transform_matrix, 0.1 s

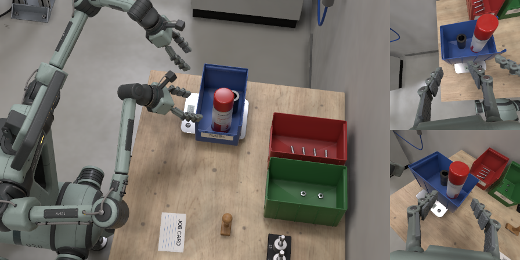R 583 169 195, 66 38 -65, 49 -87 0, 84. L 539 332 229, 55 5 -84, 8 -100 0, 64. Camera 711 -957 1747, -6 56 -83, 99 13 2
right matrix: 0.561 0.494 0.665 0.583 0.321 -0.870 0.376 0.169 0.763 0.003 -0.646 0.195; gripper: 0.084
left matrix: 0.833 0.085 0.547 0.539 0.072 -0.996 0.046 0.332 0.549 0.001 -0.836 0.229; gripper: 0.064

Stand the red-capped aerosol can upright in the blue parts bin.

right matrix: 0.568 0.493 0.659 0.542 0.324 -0.870 0.371 0.146 0.757 0.003 -0.654 0.206
left matrix: 0.832 0.086 0.547 0.539 0.072 -0.996 0.047 0.331 0.549 0.000 -0.836 0.229
